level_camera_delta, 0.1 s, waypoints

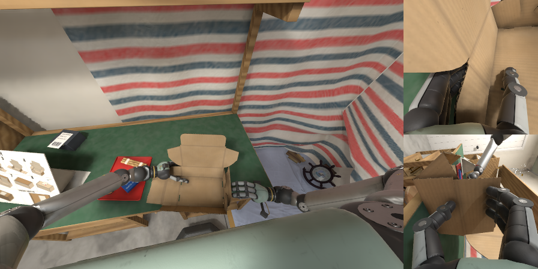R 143 635 190, -100 -1 5, 1 -100 0, 55, tips 0 -37 145, 23 35 147, 0 36 147, -23 36 147. L -101 701 341, 90 32 29, 20 28 -94, 61, tips 0 74 146, 23 2 142, 0 -5 146, -23 -3 145. Base. Head -10 50. Camera 1477, 0 77 64, 100 0 0

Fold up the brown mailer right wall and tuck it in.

R499500500500500500499t500500501i500501500m500499500r500499500 L499510499505499501501t500501500i500502499m500501500r500500500 B500500500 E497501
